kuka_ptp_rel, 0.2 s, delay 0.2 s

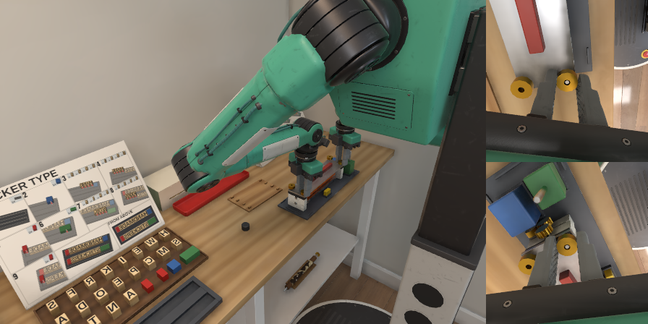R joints -24 16 -4 126 13 -100 121, 293 -286 89, 0 0 -100, -95 31 0, 21. L joints 45 15 -100 110 41 -88 -8, 293 -33 90, 0 0 -100, -95 31 0, 22. Torso joints 851. Base. Camera -172 723 694, 61 -63 -49, -74 -67 -5

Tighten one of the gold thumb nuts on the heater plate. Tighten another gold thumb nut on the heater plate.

R: PTP_REL {A1 0.12, A2 -4.78, A3 2.85, A4 0.08, A5 -3.16, A6 0.06, A7 7.52}
R: GRIP(19.3)
L: PTP_REL {A1 2.47, A2 -0.76, A3 -2.50, A4 -0.03, A5 1.39, A6 1.91, A7 -10.76}
L: GRIP(19.2)
